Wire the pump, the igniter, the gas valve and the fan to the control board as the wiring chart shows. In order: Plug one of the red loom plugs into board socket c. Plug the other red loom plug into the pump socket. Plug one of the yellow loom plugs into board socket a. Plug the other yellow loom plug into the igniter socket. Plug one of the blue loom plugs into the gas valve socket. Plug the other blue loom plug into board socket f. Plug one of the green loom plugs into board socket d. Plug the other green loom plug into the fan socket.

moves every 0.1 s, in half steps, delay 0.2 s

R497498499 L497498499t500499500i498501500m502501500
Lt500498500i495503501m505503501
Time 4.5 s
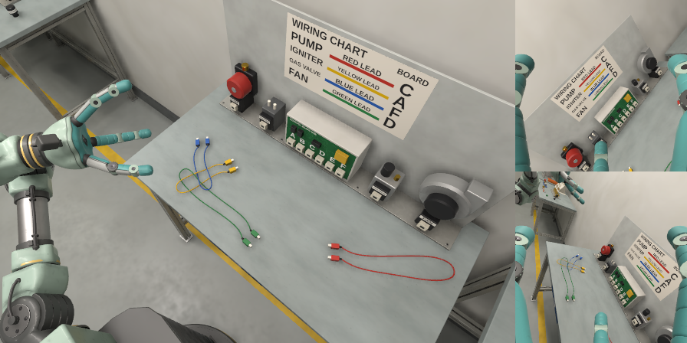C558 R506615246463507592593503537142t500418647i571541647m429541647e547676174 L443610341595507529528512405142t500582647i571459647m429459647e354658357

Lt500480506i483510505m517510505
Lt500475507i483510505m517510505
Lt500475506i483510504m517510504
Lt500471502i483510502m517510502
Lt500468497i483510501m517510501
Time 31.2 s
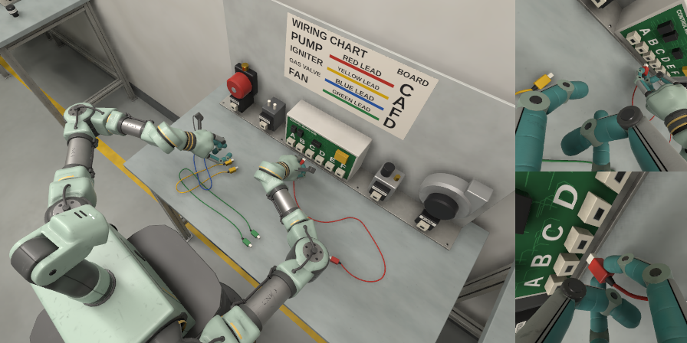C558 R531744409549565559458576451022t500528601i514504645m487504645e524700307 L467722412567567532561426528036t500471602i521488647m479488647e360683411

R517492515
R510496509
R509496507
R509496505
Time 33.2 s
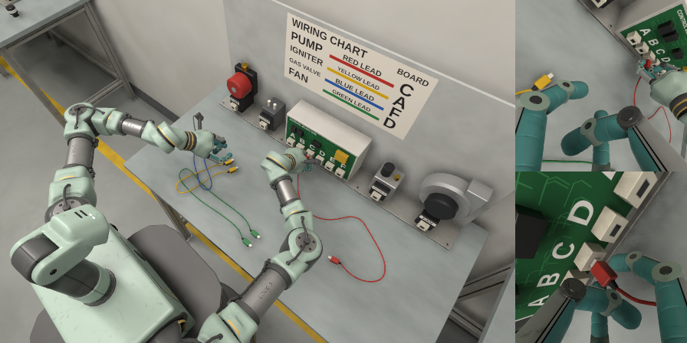C558 R536744414550567555458574448034t500528600i521509644m479509644e520697312 L467722412567567532561426528036t500471602i521488647m479488647e360683411

hold
Ri498500501m502500501
hold
hold
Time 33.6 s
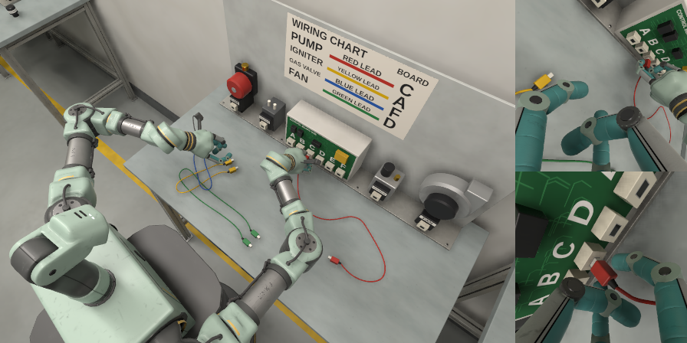C558 R536744414550567556458574448031t500528602i519510646m481510646e520697312 L467722412567567532561426528036t500471602i521488647m479488647e359683411

R492496486
R485494478
R481496473
R481496475
hold
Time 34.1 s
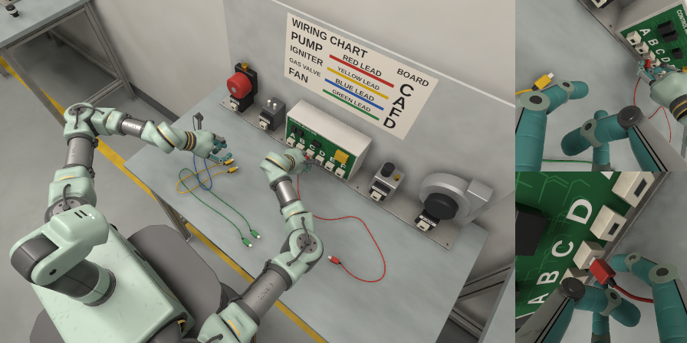C558 R536744413550567556458574448031t500528602i518510647m481510647e521698311 L467722412567567532561426528036t500471602i521488647m479488647e360683411

hold
hold
hold
Ri492496500m508496500
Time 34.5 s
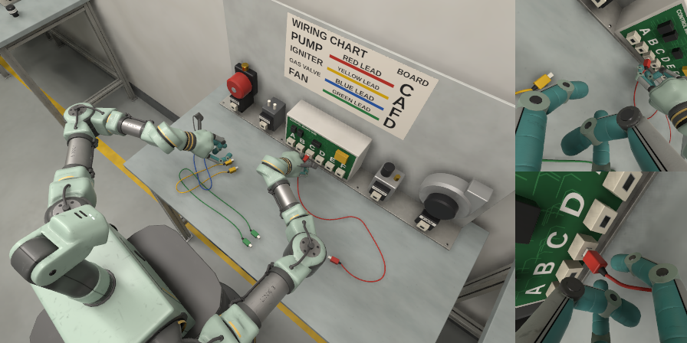C558 R533743410550567556458574448031t500528602i518510647m481510647e522698309 L467722412567567532561426528036t500471602i521488647m479488647e360683411

Ri487493495m512494496
Ri487493494m513493495
Ri486492492m513493493
Ri487493492m513493493
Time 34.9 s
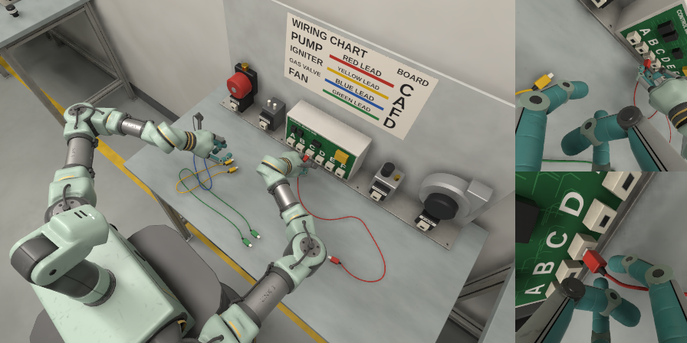C558 R533744410550567556458574448023t500528602i513507647m487508646e522698309 L467722412567567532561426528036t500471602i521488647m479488647e360683411

Ri486494492m514494492
hold
Rt500500499i487497493m513497493
Rt500500497
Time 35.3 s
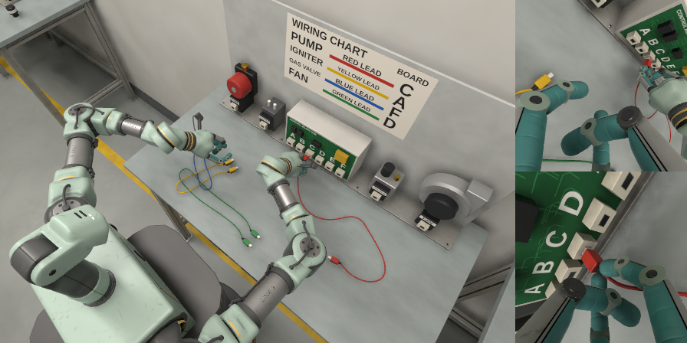C558 R533744410549567556458574448015t500528602i508502643m491502643e522698309 L467722412567567532561426528036t500471602i521488647m479488647e360683411

hold
hold
hold
R504496500
R508494503
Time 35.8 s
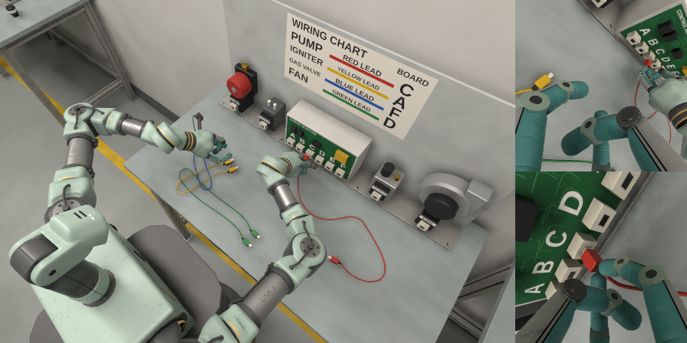C558 R533744410549567555458574448015t500528599i508501643m491502643e522698309 L467722412567567532561426528036t500471602i521488647m479488647e360683411

R513492510
R517490515
R521492520t500500503
R521494520t500499500i487495492
R520496518i487493492m513493492
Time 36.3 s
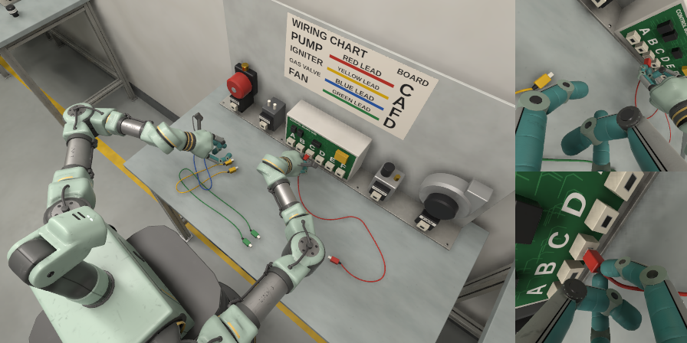C558 R533743411549567555458574448016t500528600i509504644m491504644e522698310 L467721411567567532561425528036t500471602i521488647m479488647e360684411

R515494511i486493492m513493492
R509496501i486492492
R502500495
R498504490
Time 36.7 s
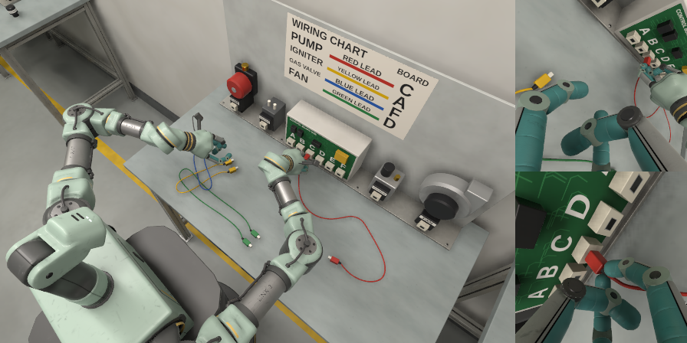C558 R534743412549568555458574447018t500527599i509507644m492507644e520697311 L467721411567567532561425528036t500471602i521488647m479488647e360684411

R495504487
hold
Rt500501503
Rt500501502i488497493m513497493
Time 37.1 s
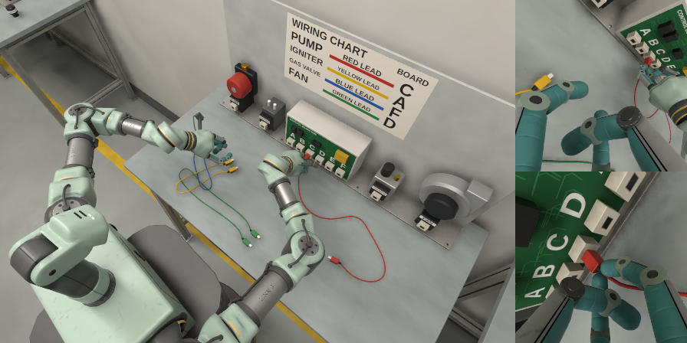C558 R534744411549567555458574448014t500527600i508502643m491502643e522698310 L467722412567567532561426528036t500471602i521488647m479488647e360684411

Rt500500499m513498493
Ri488498494
hold
Ri505503500m496503499
Ri507504499m493504499
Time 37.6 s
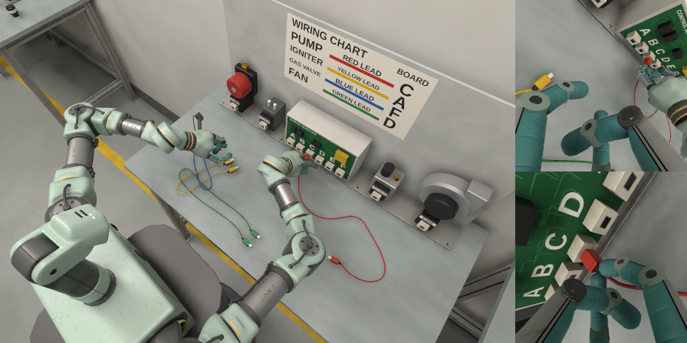C558 R534744411550567556458574448014t500527599i508502643m491502643e522699310 L467722412567567532561426528036t500471602i521488647m479488647e360683411

Rt500501501
Rt500501502i507504499m493504499
Rt500501502i510507502m490507502
Rt500500503i508507504m493507504
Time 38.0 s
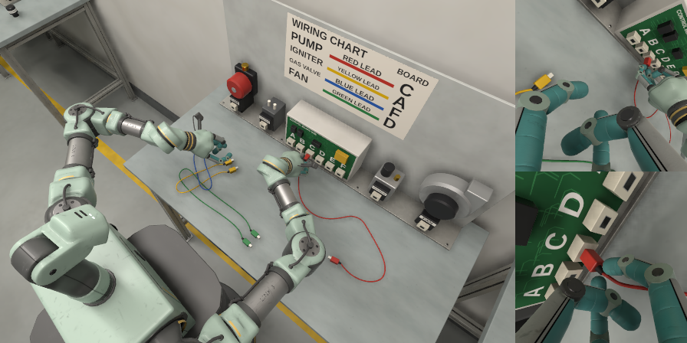C558 R534744411550567556458574448022t500528600i514505642m486505642e522699310 L467722412567567532561426528036t500471602i521488647m479488647e359683411

Ri505505504
Rt500500499m499502503
Rt500500497
hold
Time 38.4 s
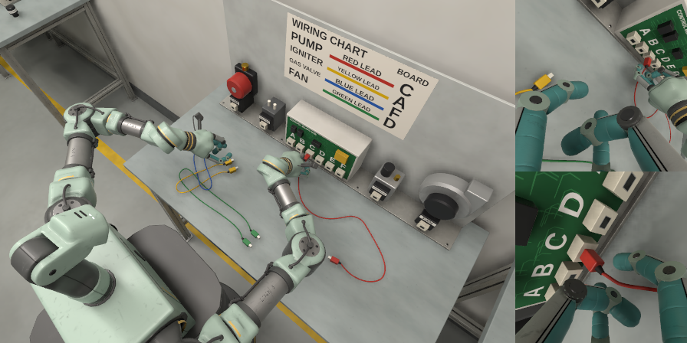C558 R534744411550567556458574448036t500528603i522512645m478512645e522699310 L467722412567567532561426528036t500471602i521488647m479488647e359683411

Rm501500500
hold
Rt500500501
hold
Rt500500502
R496494491t500500502 L498494496
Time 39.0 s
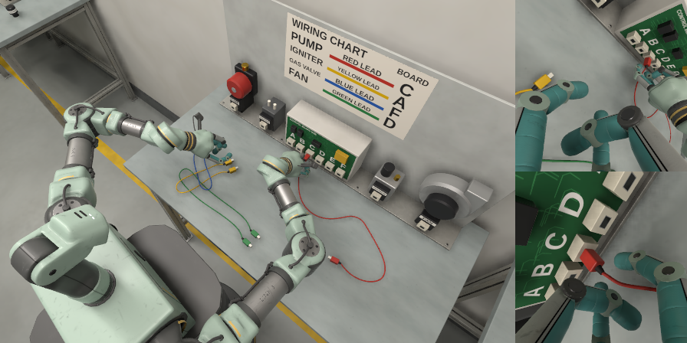C558 R534744411550567556458574448036t500528600i522512646m478512646e522699310 L467722412567567532561426528036t500471602i521488647m479488647e360683411

R483484464 L498488494500502500500
R470470430500502500500 L495480493500504500500
R465456391501514502500 L492470490499510498500
R472446362499528503500e549494446 L488462487499514498500
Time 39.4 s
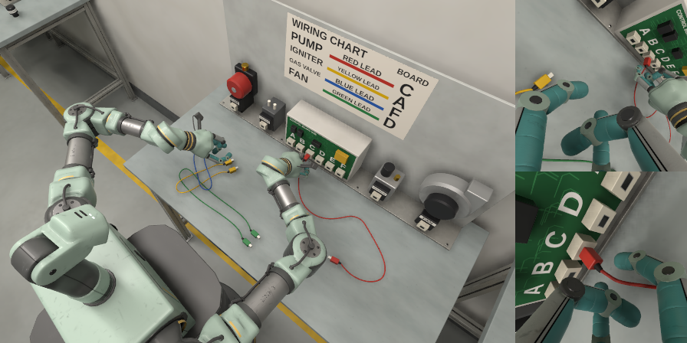C558 R532743408550567555458574448036t500528602i522512646m479512646e524699307 L467721412568567531561426528036t500471602i521488647m479488647e359683411

R495446344500548504500 L486454486499518498500
R518450337500564504500 L484448487499520498500
R538462338500578504500 L481442486498524496500
R549474344500586504500e523474478 L483442485497526497500
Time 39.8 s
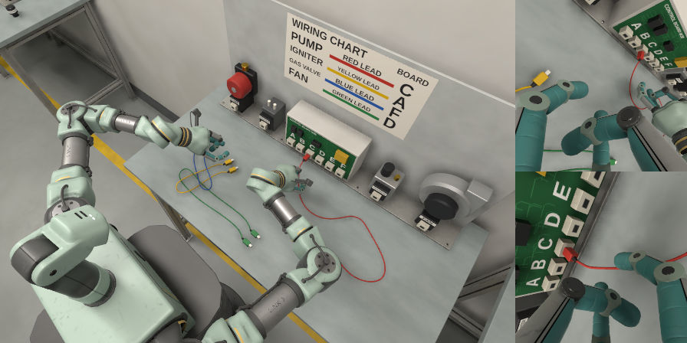C558 R529736389556568548449574455036t500528602i522512646m479512646e530699300 L465716410570567526562425524036t500471602i521488647m479488647e356681410

R550484352500590504500e528422489 L485444484497526497500
R549492359500594504500e529370497 L489450483497526497500
R542502364500596504500e518356508 L498458484498524496500
R537510367500598504500e510372509 L505468485498524496500
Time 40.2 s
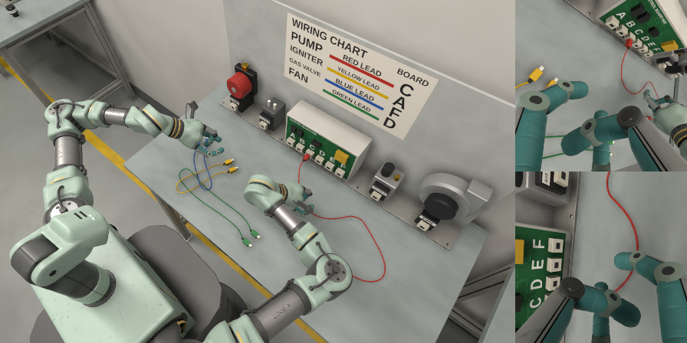C558 R537733362570570516432572485036t500528602i522512646m479512646e536690295 L463707408574566514564425515036t500471602i521488647m479488647e350676408

R522520374499598507500 L516480485499520498500
R509528384499594507500 L523492487499518498500
R498534404500580506500 L524500490499512498500
R493536423500560504500 L522504491499508498500
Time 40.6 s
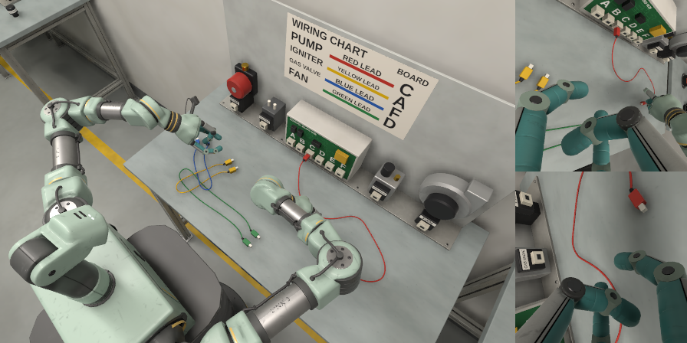C558 R541736342567572482431569520036t500528602i522512646m479512646e537672296 L464703406576565505564424508036t500471602i521488647m479488647e350675408

R492526449499538503500
R494514470
R498504486500508500500 L503498497500502500500
hold
